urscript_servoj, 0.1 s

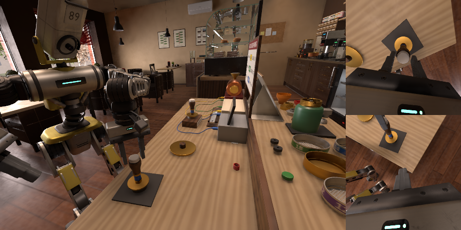R joints 59 65 -46 106 -83 76 -26, 470 -240 176, 28 50 -82, 87 -48 0, 0. L joints 83 -3 -73 50 -107 99 27, 539 -23 123, 0 0 -100, -41 -91 0, 43. Torso joints 330. Base. Camera 899 -241 406, -62 70 -36, 77 64 -6
servoj([1.0216, 1.1367, -0.8089, 1.8547, -1.4562, 1.3188, -0.4486]) # right
rq_move(255) # right
servoj([1.4515, -0.0590, -1.2762, 0.8699, -1.8598, 1.7248, 0.4706]) # left
rq_move(156) # left
set_torso([0.330])
set_base([0.000, 0.000, 0.0000])

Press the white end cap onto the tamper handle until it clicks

servoj([1.4472, -0.0584, -1.2776, 0.8733, -1.8613, 1.7228, 0.4732]) # left
rq_move(145) # left
set_base([0.000, 0.000, 0.0001])
